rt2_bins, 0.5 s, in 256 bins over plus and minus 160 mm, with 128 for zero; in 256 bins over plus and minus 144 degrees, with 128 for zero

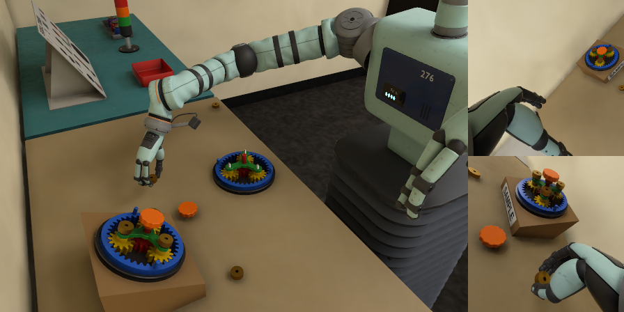R 647 -199 57, 1 -1 -100, 82 58 1, 19, tips 13 24 104, 18 55 105, 4 57 105. L 452 333 373, 0 0 -100, -100 0 0, 81, tips 13 10 103, 18 -89 104, 3 -90 105. Base. Camera 765 490 620, -35 -72 -60, -90 44 0

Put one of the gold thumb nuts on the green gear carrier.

0 26 137 144 128 128 142 242 128 129 128 128 127 127 128 127 128 128 128 128 128 128 128 0 128 128 128 128 128 128 128 128 128 128 128 128
